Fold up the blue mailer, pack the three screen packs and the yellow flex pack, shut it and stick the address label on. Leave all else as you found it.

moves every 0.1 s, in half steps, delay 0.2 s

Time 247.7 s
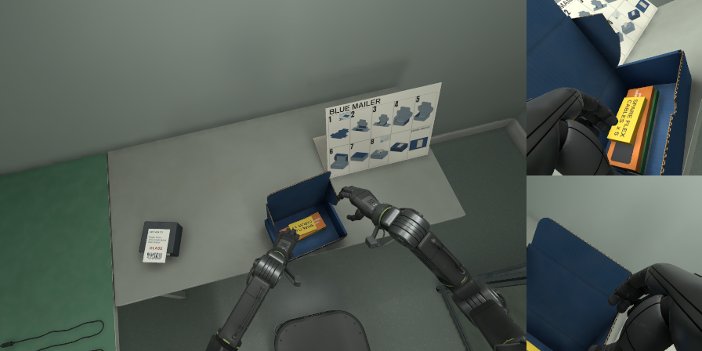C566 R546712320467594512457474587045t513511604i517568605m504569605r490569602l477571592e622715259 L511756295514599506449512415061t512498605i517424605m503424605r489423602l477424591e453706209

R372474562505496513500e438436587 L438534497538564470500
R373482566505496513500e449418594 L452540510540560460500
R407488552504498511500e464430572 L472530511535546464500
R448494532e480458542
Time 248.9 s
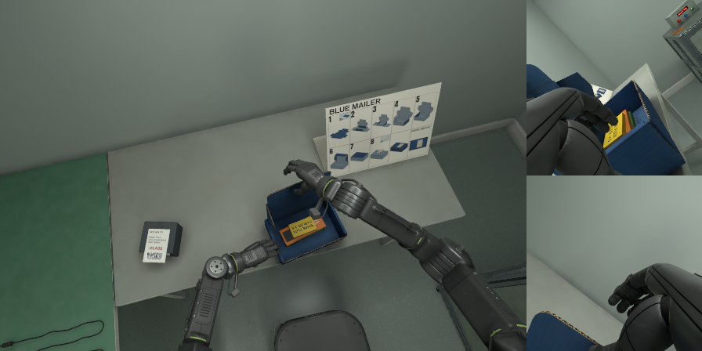C566 R514705335458589514457466584045t513510604i517568605m504569605r490569602l477571592e607701278 L496763293543588520420547463061t512498605i517424605m503424605r489423602l477424591e454707210

hold
hold
hold
R504520499 L502514499
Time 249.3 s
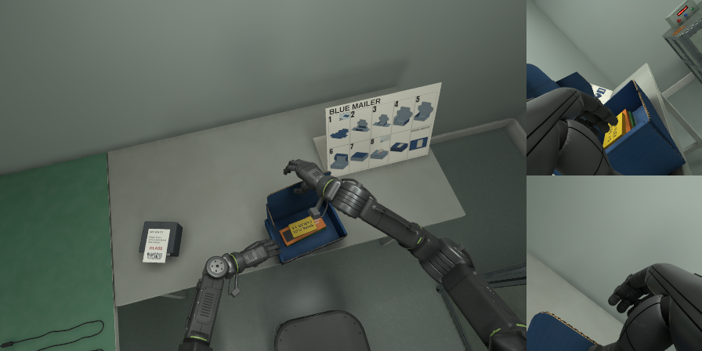C566 R514705335458589514457466584045t513510604i517568605m504569605r490569602l477571592e607701278 L497764293543588520420547463061t512498605i517424605m503424605r489423602l477424591e454707210

R506542498 L502532499
R507558497 L504542499
R507560497 L504538499
R505544496 L504526499
L501516497501502502500
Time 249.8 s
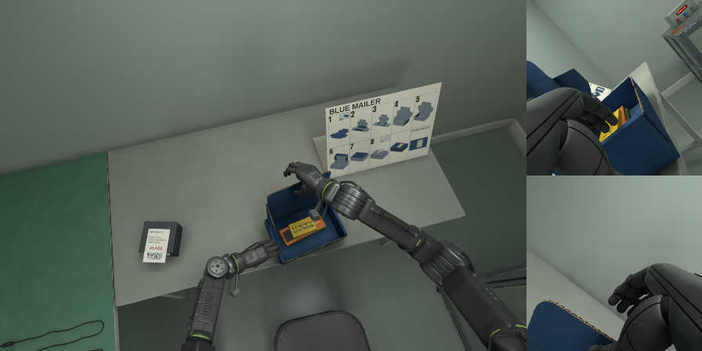C566 R515712335458589514457466584045t513510604i517568605m504569605r490569602l477571592e608704275 L497769293543588520420547463061t512498605i517424605m503424605r489423602l477424591e457709212

R502510499
Li501502500m500504501
Lm500505502
Li501503500m500506502
